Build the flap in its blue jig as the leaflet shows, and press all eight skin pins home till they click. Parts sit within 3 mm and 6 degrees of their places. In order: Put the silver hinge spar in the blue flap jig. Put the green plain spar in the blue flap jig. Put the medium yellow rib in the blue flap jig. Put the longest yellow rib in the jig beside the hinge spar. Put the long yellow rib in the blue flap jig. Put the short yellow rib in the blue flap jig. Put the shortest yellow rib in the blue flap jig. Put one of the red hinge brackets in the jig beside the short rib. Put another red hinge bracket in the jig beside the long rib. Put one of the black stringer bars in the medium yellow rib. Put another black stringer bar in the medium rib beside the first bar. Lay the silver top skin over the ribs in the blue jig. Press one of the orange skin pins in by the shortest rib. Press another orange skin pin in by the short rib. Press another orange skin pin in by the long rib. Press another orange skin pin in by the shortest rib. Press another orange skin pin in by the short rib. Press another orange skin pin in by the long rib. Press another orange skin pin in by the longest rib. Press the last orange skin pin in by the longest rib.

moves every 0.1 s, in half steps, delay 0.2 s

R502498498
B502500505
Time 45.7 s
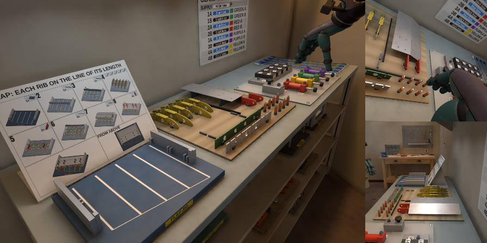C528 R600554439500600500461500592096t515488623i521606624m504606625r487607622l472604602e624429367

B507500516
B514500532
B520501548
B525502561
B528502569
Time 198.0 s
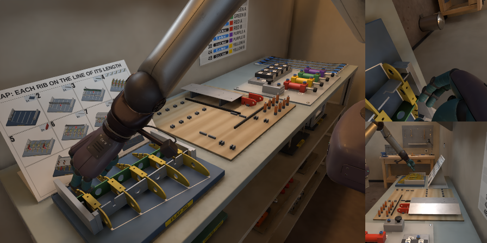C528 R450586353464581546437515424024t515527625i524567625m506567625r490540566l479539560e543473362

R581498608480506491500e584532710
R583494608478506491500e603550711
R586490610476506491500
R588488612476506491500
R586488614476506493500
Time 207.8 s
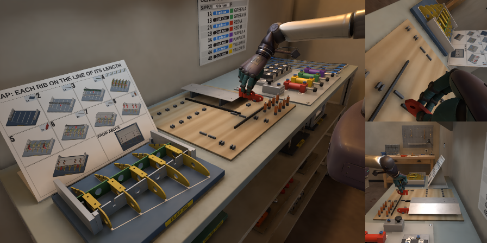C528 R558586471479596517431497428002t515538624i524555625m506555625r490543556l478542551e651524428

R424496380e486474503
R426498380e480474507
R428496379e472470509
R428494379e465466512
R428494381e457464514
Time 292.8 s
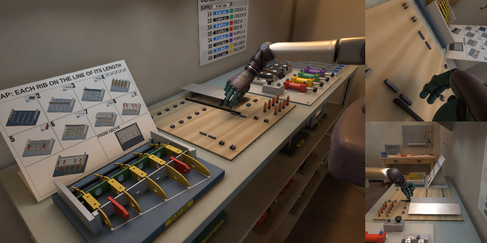C528 R545600475469593521430493429038t515520624i524574626m506573625r490540566l479539559e645545431

R494516502
R494514502
R494514502
R494510502
R494508502
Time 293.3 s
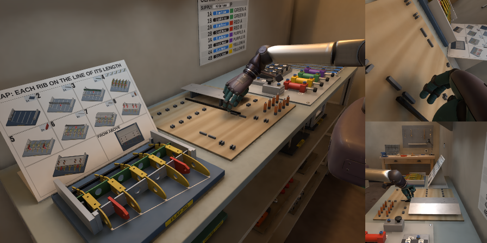C528 R544603476469593521430493429038t515520624i524574626m506573625r490540566l479539559e644546431

hold
hold
hold
hold
R500500500500500502500t500502500i500498500m500499500
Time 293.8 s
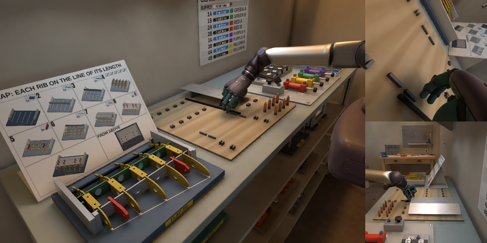C528 R543605477469593521430493429038t515520624i524574626m506573625r490540566l479539559e643547432

R498502502t500506499i500496499m500497499r500500498l500500499
Rt500504500i500494500m500495500r501500500l500500501
Rt500503500i500495500r500500501l500500501
Rt500502500i500496500m500496500r500500501
Rt500503500i500496500m500496500
hold
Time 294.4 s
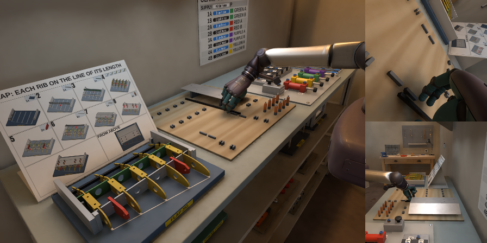C528 R543606478468592521430492429028t515525624i524568625m506569625r490540566l479539560e642548432

Rt500503500
Ri500498500m500499500r500500499l500500499
Ri499500500r500501500
Rt500502500i500498500m500498500r500500499
Rt500503500i500495500m500496500r500500501
Rt500503500m500496500
Rt500503500i500494499m500495500
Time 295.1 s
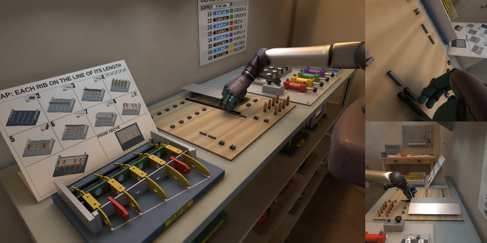C528 R543606478468592521430492429020t515529624i523564626m506564625r490540566l479539559e642548432

Rt499503500i500494499m500495500
Rt499503500i500495500m500495500
Rt500503500i500496500m500495500
R502500498t500503500i500496500m500495500
Rt500503500m500495500
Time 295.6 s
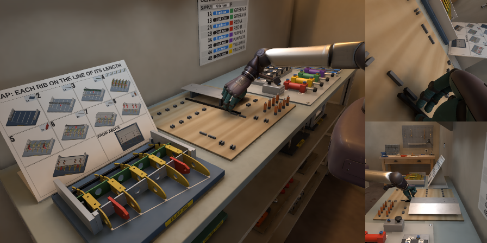C528 R543606478468592521430492429006t515534624i524555625m506557625r490540567l479539559e642548432

Rt500499500i499500500m501500500
Rt501504499i499498499m500499499r500500499
Rt501508497i499496498m500498498r500500497l501500497
hold
Rt501505499r500500497
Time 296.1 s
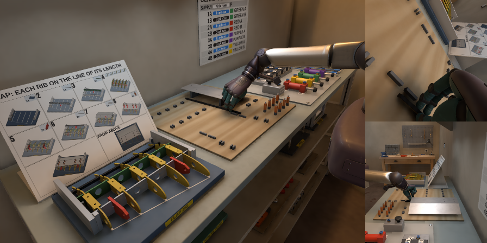C528 R543606478468592521430492429002t515535624i524553626m506552625r490540567l479539559e642548432

Ri499497499r500500497l500500498
Rr500500497l500500498
Rr500500497l500501498
R498500496m500499500
Rt501502499r500501498l500501499
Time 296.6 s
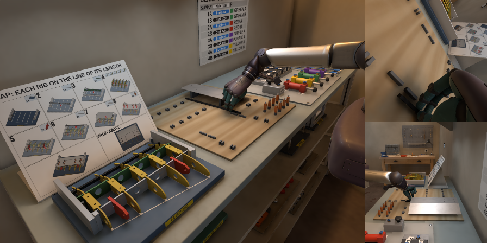C528 R543606478468592521430492429000t515539623i523552625m506550624r490540561l479539555e642548432

R496500494t501501500i500498500
R496500494m499500500r500501500
R496498492t501501500l500500501
Rr500500501
Rm501500500r500500502l500500502
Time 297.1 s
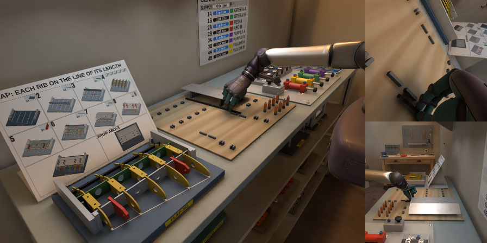C528 R543605477468592521430492429000t514539623i524552625m506550624r490541559l479540553e642548432

hold
hold
R498500494
R496500494
R494498492
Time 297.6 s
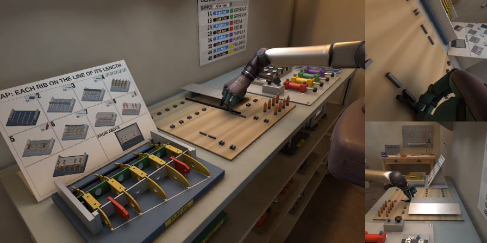C528 R543605477468592521430492429000t515539623i524551625m507550624r490541561l478540555e642548432

R494496492t501500500r500500501
R494496492l501499501
R496494492
R498492494
R500498498
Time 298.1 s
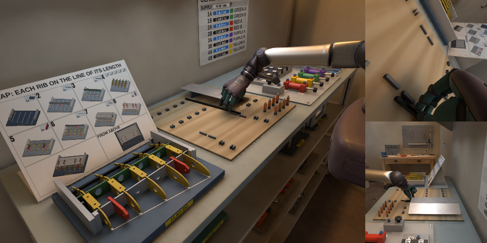C528 R542605476468592521430492429000t515539624i523550625m507550624r490541562l479540556e642547432

hold
hold
Rt500501500
hold
hold
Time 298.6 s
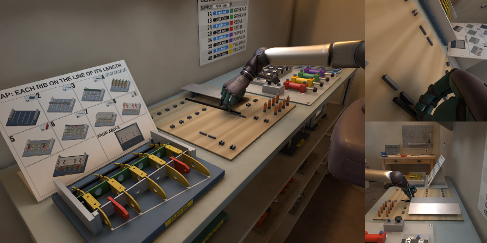C528 R541605476468592521430492429000t515538624i523550625m507550624r490541562l479539556e642547432

R502498496t501504499i500498499m499498500r500500499l500501499
R502496496t501505498r499500497l500501498
R502492496i499498499m500498499l500500498
R502488496r500500497l500500498
R508486494r500501498l500501498
R514488491
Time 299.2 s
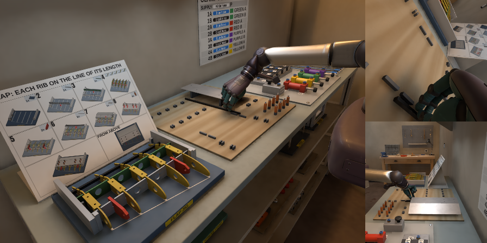C528 R542604476468592521430492429000t515540623i523550625m506549624r490541560l479540554e642547432

R517492489500500498500r500501499
R519494489498500496500r500501499l500500499
R516496491492498490500
R512498493487496485500
R508498496483494479500
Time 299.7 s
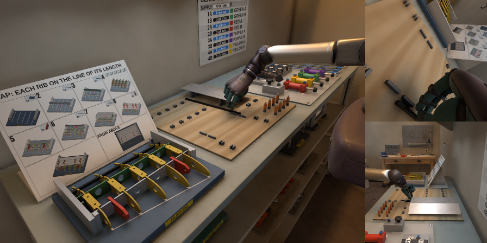C528 R544603475469593520430492429000t515540623i523550625m506549624r490542558l478541552e644545431

R508500496481492477500
R508498496479492475500
R510498496479492475500
R508500496481494477500e449490519
R508500496483494479500
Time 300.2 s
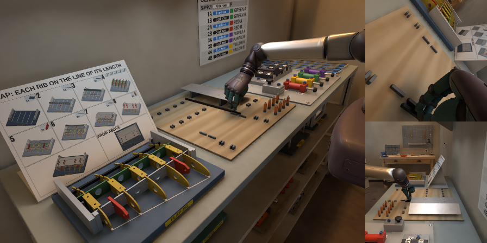C528 R547603474482598508432493427000t515540623i523550625m506550624r490543557l478541552e638541434

R506500496485496483500
R504500496487496485500
hold
R502498496
hold
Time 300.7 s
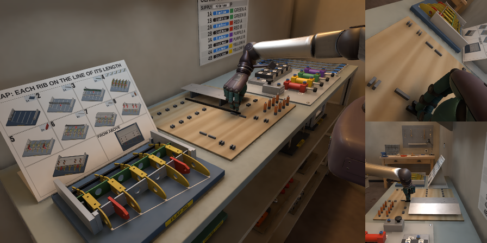C528 R548603473494600496434493425000t515540623i523550625m506550624r490543557l478541552e630539438

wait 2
R500502496
hold
R498506494
hold
R500504496
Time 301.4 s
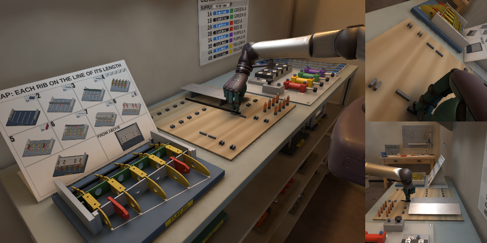C528 R548604472496600495434493425000t515540623i523550625m506550624r490543557l478541552e628539438

hold
hold
hold
hold
R500500498
hold
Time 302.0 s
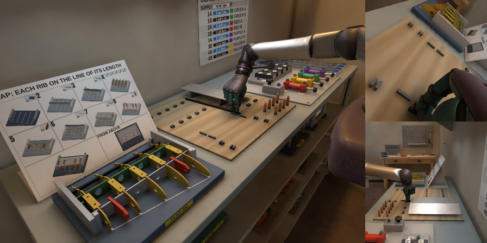C528 R548605472495600495434493425000t515540623i523550625m506550624r490543557l478541552e628539438

hold
R500502498
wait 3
R502502498
R504502498
R506500496
R510500496500498500500
R514500493
R516500491
R518500491500498498500
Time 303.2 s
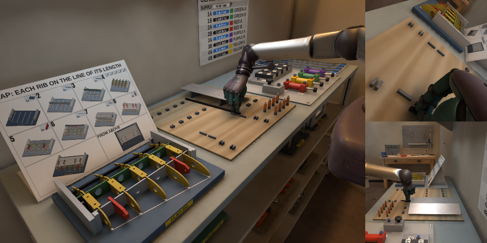C528 R549605472495600495434493425000t515540623i523550625m506549624r490543557l478541552e629539438

R518500491
R518500491500496498500
R518500491
R518500493
R516500493500498500500
